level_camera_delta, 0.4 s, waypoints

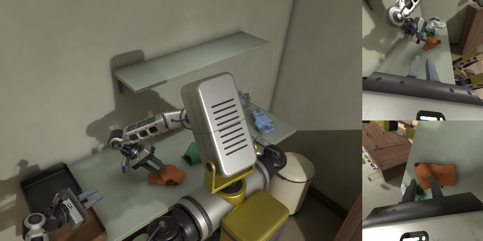R -85 849 809, 71 70 -3, -70 71 3, 33. L -277 776 625, 59 28 76, 65 40 -64, 17. Base. Camera 917, 0 60 80, 100 0 0

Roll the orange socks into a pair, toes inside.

R506487500502503524512 L500500500
